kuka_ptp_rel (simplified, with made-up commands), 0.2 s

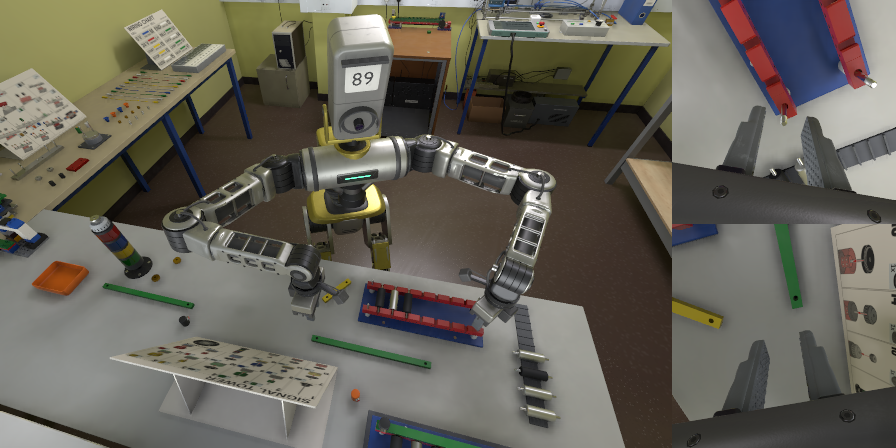R joints 102 48 -97 114 -82 89 -2, 400 -179 927, 0 0 -100, 92 -40 0, 28. L joints 92 47 -94 90 -89 88 -111, 491 246 884, 0 0 -100, -45 89 0, 33. Torso joints 343. Base. Camera 779 -160 1665, -66 9 -74, 18 98 -4

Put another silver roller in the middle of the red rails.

R: PTP_REL {A1 -0.05, A2 -0.02, A3 -0.04, A4 0.05, A5 -0.08, A6 -0.06, A7 0.06}
L: PTP_REL {A1 -0.31, A2 -0.71, A3 -1.52, A4 -11.64, A5 0.89, A6 -1.32, A7 3.57}
